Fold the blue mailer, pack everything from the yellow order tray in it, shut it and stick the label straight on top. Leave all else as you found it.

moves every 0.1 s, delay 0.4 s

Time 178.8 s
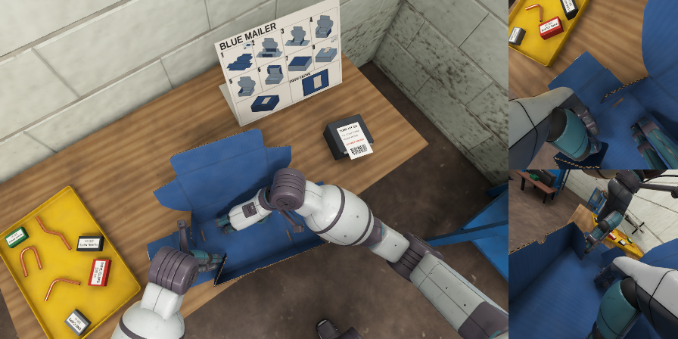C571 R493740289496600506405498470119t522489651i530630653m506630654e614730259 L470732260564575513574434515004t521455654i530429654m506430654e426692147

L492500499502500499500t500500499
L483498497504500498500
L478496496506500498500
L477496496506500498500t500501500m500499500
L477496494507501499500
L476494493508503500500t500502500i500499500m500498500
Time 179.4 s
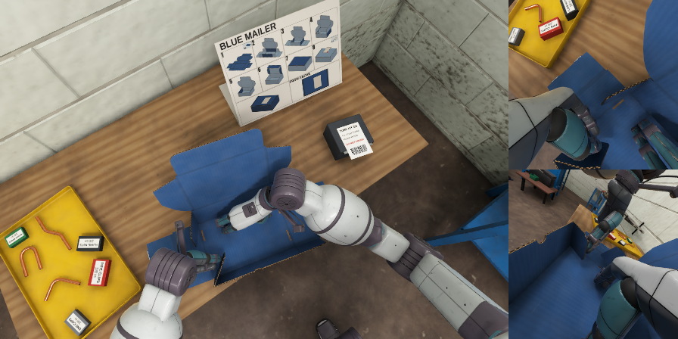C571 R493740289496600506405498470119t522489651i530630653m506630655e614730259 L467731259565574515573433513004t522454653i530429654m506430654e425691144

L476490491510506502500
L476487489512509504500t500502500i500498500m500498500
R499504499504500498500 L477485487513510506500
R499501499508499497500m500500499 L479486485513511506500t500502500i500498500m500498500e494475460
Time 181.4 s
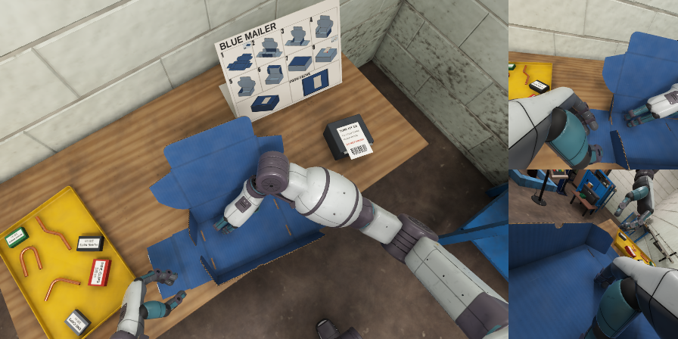C571 R489739295492599514426504433119t523486652i530630653m505631655e609721272 L448711241559576525558481421031t521467653i530417654m506416654e420658093

R494502504500488500500 L502501495512513503500t500505500i500495500m500495500
R495502504501488500500 L502501496512513503500t500502500i500499500m500499500
R494502503501489499500 L503501496512513503500t500504500i500496500m500496500
R494502503500489499500m501499500 L503501496512513503500t500501500i500499500m500499500
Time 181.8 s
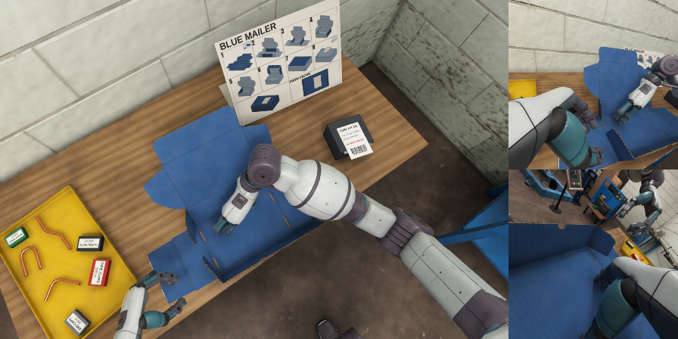C571 R486739297490599512439504421119t523486652i530630653m505631655e603717276 L450709238559576526539501408039t521472653i530413654m506412654e421651087

R493502502500489499500t498501500 L503501496511514504500t500505500i500495500m500495500e505517498
R493501503501489499500t498502500i500499500m501498500 L503501496511514504500t500501500i500499500m500499500
R498498501501492499500 L503501496512514503500t500505500i500496500m500496500
R504494498t498504501i500497501m501497500 L503501495512514503500t500501500i500499500m500499500
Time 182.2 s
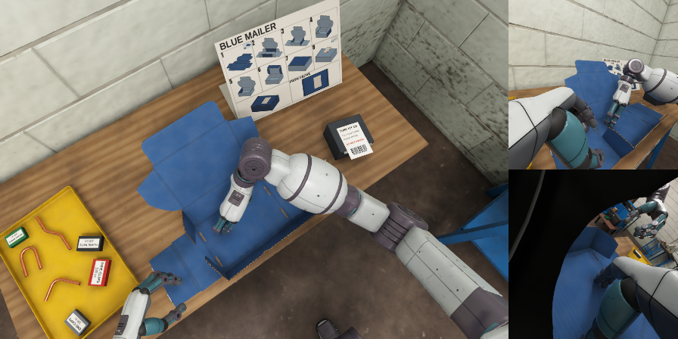C571 R484739298488599511451504413119t522486652i530630653m506631654e599714278 L451709237560575528523518404045t521475653i530409654m506409654e422652085

R508491496500500500500t501502501m500498500 L503500495512513503500t500505500i500496500m500496500
R510491497500502501500t501505501i500495501 L503500495511513504500t500501500i500499500m500499500
R513495500499504501500m499496500 L503501495511514504500t500504500i500496500m500496500e508528508
R515498502499505502500t501506502i500498501m499498501 L503501496511514503500t500501500i500499500m500499500
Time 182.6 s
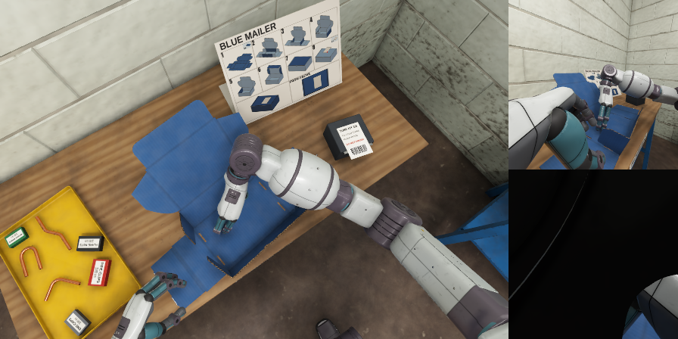C571 R483738299487599510462504407119t520487652i530629654m506629654e594711281 L452709235562573529502535406052t521478653i530406654m506406655e425662085

R517500504499506503500t501502500i500500499m499499500 L504503495512512503500t500504500i500496500m500496500
R517500504500506503500t500504500i500496500m500497500 L505504492513510504500t500501500i500499500m500499500
R517500503500506503500t500504499i500493499m500493499 L506509486514507504500t500504500i500496500m500496500
R517501503499506502500t500507499i500495500m500490500 L506513482516503503500t501501500i500499500m500499500e523521485
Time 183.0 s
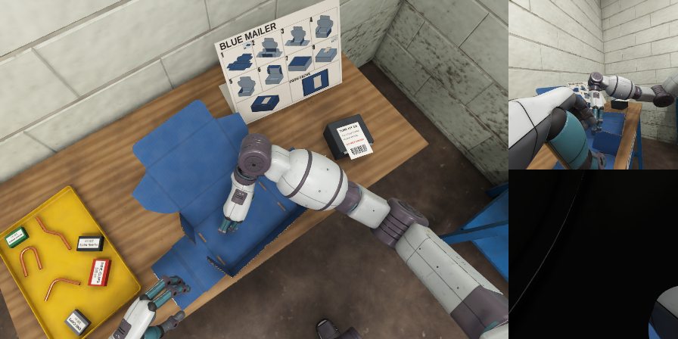C571 R488735298486598510458503409111t521493653i530624655m506625654e601713280 L453709232564571529480552417059t521481653i530403654m506402655e430677087

R517501503499506503500t500507499i500496500m500489500 L507516480517501502500t501504500i500496500m500496500
R517500503500506503500t500503499i500495500m500494500 L508516479517500502500t500501500i500499500m500499500
R518501503500506502500t500504500m500495500e521508490 L509516480517500503500t500504500i500496500m500496500
R517500504499506503500t500505500i500495500m500495500 L509517481517499503500t500501500i500499500m500499500
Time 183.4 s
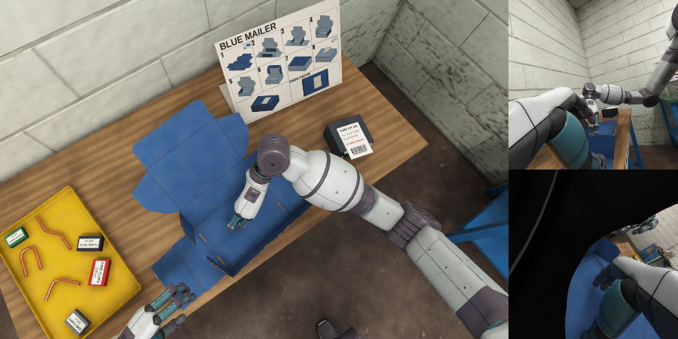C571 R496735300482598511449501414099t521499654i530617654m506619654e611716278 L455712227563567539469568433064t521484653i530400654m506399655e438687084

R516501503499506503500t500506500i500495500m500495500 L510527484514495503500t500504500i500496500m500497500e542528485
R516501503499506502500t500505500i500495500m500495500 L512537489510490504500t500507500i500494500m500494500
R510500502500504501500t500505500i500495500m500495500 L509527494505492503500t500510500i500491500m500491500
R504500500t500505500i500495500 L504511498t500511500i500489500m500489500
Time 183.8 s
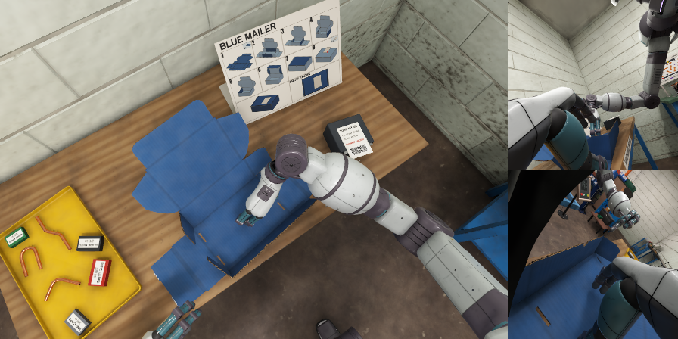C571 R503735301479597512442498419087t522504653i530612655m506611654e620719274 L458718219560557556466582453070t521487653i530397654m506396655e454700077

Rt500505500m500499500 L500501501500500500500t500511500i500489500m500489500
Rt500513500i500491500m500496500 Lt500511500i500490500m500489500
Rt500501500i500498500m500499500 Lt500510500i500493501m500489500
Rt500498500 L500500499t500511499i500493500m500489500
